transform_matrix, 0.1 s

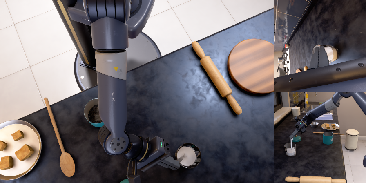R 434 -527 113, 83 -1 -56, -47 -57 -68, 1. Camera 334 -581 899, -10 28 -95, 94 34 0
matrix: 0.314 -0.470 0.825 0.434 -0.824 -0.567 -0.009 -0.527 0.472 -0.677 -0.565 0.113; gripper: 0.001

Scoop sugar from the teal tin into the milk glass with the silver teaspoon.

matrix: 0.314 -0.470 0.825 0.434 -0.824 -0.567 -0.010 -0.527 0.472 -0.676 -0.565 0.113; gripper: 0.000
